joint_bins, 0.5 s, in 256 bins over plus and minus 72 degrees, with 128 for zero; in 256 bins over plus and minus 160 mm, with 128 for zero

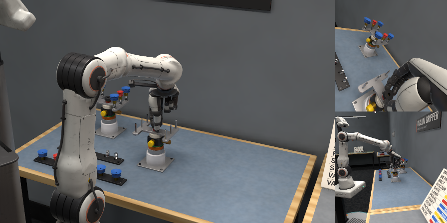R joints -18 2 108 17 51 -66, 547 259 167, -1 0 -100, 60 80 0, 20, tips 21 45 176, 34 88 178, 8 86 177, -14 57 86, -29 57 77. Torso joints 405. Camera -455 -955 917, 60 69 -41, 76 -65 1

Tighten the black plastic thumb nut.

115 121 135 81 110 221 10 128 129 128 128 128 128 128 128 128 127 130 125 127 129 126 128
